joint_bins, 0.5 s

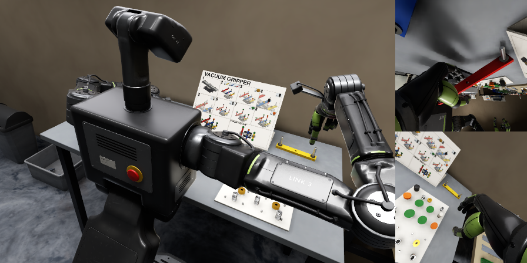R joints 71 105 -41 123 97 -78 23, 337 -420 264, 0 0 -100, 100 0 0, 45, tips 15 17 124, 24 77 126, 6 77 126, -10 40 66, -22 39 59. L joints 74 49 -91 81 144 -77 107, 440 116 79, -17 -98 7, 41 0 91, 46, tips 15 -16 125, 24 -77 125, 6 -77 125, -10 -40 67, -21 -39 60. Torso joints 405. Base. Camera -411 -358 660, 77 35 -53, 44 -89 6

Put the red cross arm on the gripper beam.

128 128 128 128 128 128 128 121 128 128 128 128 128 128 128 128 128 128 128 128 128 128 128 123 126 128 123 127 128 123 123 128 128 128 128 128 128 128 128 128 128 128 128 128 128 128 128 128 128 128
